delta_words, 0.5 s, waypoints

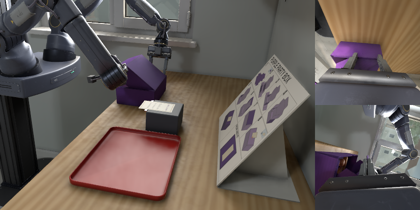R -154 288 1082, -10 12 99, -36 -93 8, 2. L 15 353 1285, -9 93 -37, 97 0 -23, 61. Base. Camera 437, 2 38 93, 100 -5 0

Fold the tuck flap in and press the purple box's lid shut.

R right 15 down 29 near 2 tipnear 9 cw 1 tipright 38 close 1 L left 1 down 7 near 2 tipaway 0 close 1 B500500500
